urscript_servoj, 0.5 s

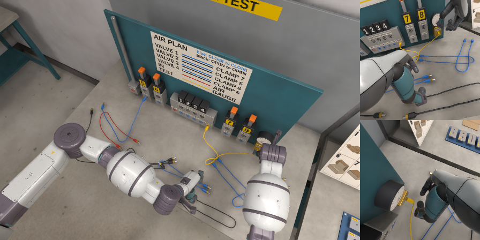R joints 111 48 -75 62 70 -83 110, 942 -479 905, 25 49 -83, 2 -87 -50, 9, tips 24 37 133, 26 79 136, 9 55 93. L joints 113 6 -95 101 40 -81 115, 680 -287 867, 6 -31 -95, -99 -14 -1, 35, tips 23 -20 139, 23 -96 141, 9 -54 93. Torso joints 377. Base. Camera 468 -347 1949, 40 25 -88, 49 -87 -3
servoj([1.9340, 0.8391, -1.3023, 1.0747, 1.2252, -1.4405, 1.9132]) # right
rq_move(236) # right
set_thumb([0.024, 0.037, 0.133]) # right
set_index([0.026, 0.079, 0.136]) # right
set_middle([0.009, 0.055, 0.093]) # right
servoj([1.9809, 0.1045, -1.6623, 1.7602, 0.6934, -1.4126, 1.9993]) # left
rq_move(181) # left
set_thumb([0.023, -0.020, 0.139]) # left
set_index([0.023, -0.096, 0.141]) # left
set_middle([0.009, -0.054, 0.093]) # left
set_torso([0.377])
set_base([0.000, 0.000, 0.0000])

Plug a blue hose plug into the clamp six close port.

set_index([0.026, 0.080, 0.135]) # right
servoj([1.9546, 0.0770, -1.6777, 1.7279, 0.6566, -1.3968, 2.0031]) # left
set_base([0.000, 0.000, 0.0002])
